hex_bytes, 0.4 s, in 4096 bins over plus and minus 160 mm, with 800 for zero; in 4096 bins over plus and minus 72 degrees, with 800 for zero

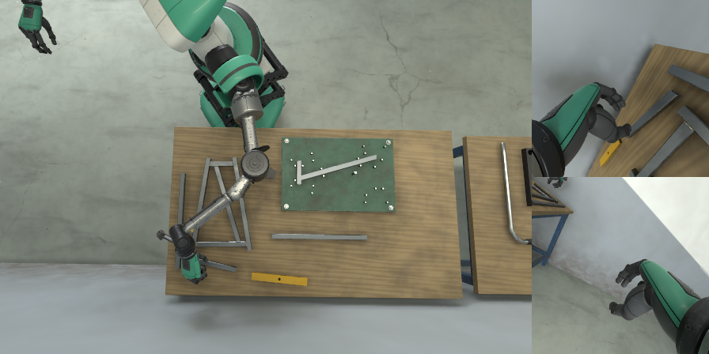R -829 1033 640, -4 91 -42, -9 -42 -90, 40, tips 15 19 124, 24 74 125, 6 74 125, -10 40 66, -21 39 59. L -230 1098 -199, 41 90 -14, 25 4 97, 35, tips 15 -21 124, 24 -72 125, 6 -72 125, -10 -40 66, -21 -39 59. Base. Camera 1200, 0 99 12, 100 0 0

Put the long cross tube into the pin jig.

80080080080080080094A80080080080080080080080080080080080080080080081A80D9D28067FC7EDA1A800800800800800800800800800800800800800800800800800800
